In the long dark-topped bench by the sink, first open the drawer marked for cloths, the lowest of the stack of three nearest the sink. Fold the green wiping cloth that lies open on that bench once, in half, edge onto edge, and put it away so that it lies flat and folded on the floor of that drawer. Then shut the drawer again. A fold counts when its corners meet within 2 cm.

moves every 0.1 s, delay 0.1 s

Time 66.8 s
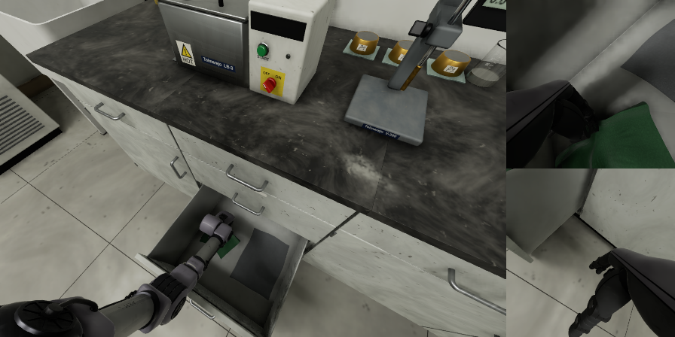C557 R556704195479590463544543579096t515488623i526605624m505606625r484606622l460602603e507635131 L467755324487598484449480416000t514462624i521451625m505453625r488457556l472460551e442655250 E529557

L506490496502509497500
L507488495503512496500
L507489494503512495500
L506490496503510496500
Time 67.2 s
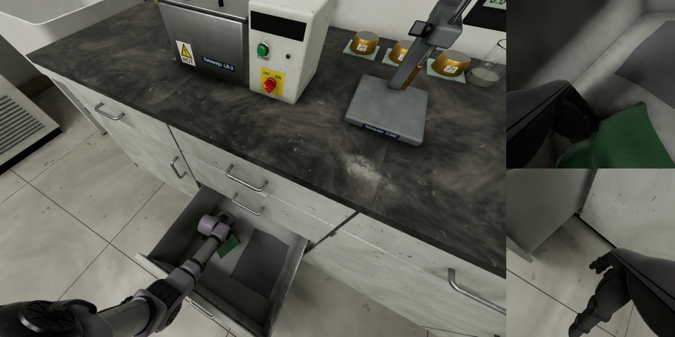C557 R556704195479590463544543579096t515488623i526605624m505606625r484606622l460602603e507635131 L470751323490599489438485423000t514462624i521451625m505453625r488457556l472460551e440655246 E529557

L505494498503506497500
L502501502502498498500
L498509504501491499500
L496512506500487500500
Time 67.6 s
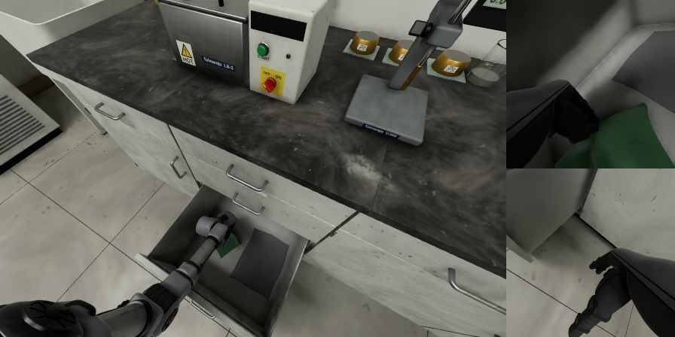C557 R556704195479590463544543579096t515488623i526605624m505606625r484606622l460602603e508635131 L471750322493600493435490425000t514462624i521451625m505453625r488457556l472460551e438656244 E529557

L495512506500486501500
L496510506501486501500
L496508504501486501500
L496503503501487501500
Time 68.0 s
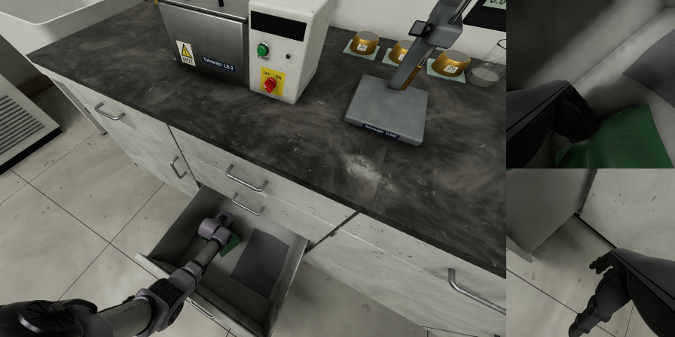C557 R556704195479590463544543579096t515488623i526605624m505606625r484606622l460602603e507635131 L469754325494599492449490415000t514462624i521451625m505454625r488457556l472460551e441655247 E529557

L496498502500487501500
L495495502500486501500
L496495502500486501500
L496495502500486501500
